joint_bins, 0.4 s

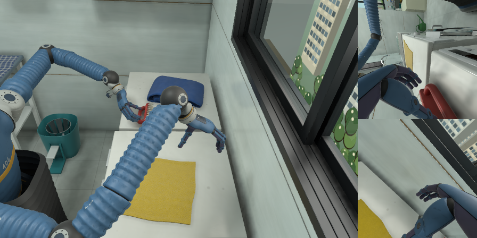R joints 109 25 -71 81 -115 92 -129, 883 -66 278, 0 0 -100, 100 0 0, 116, tips 15 -27 139, 23 111 142, 6 111 142, -11 111 137. L joints 67 91 -58 129 106 -35 -81, 617 402 53, 74 -3 -67, 6 100 2, 80, tips 14 13 143, 23 -82 142, 6 -82 142, -10 -83 137. Torso joints 225. Camera 749 -801 996, 6 78 -63, 100 -4 4

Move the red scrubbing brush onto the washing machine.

128 128 128 128 128 128 128 255 128 128 128 128 128 128 128 128 128 128 128 128 129 123 130 129 118 122 142 119 128 120 129 128 133 128 128 133 128 128 134 128 128
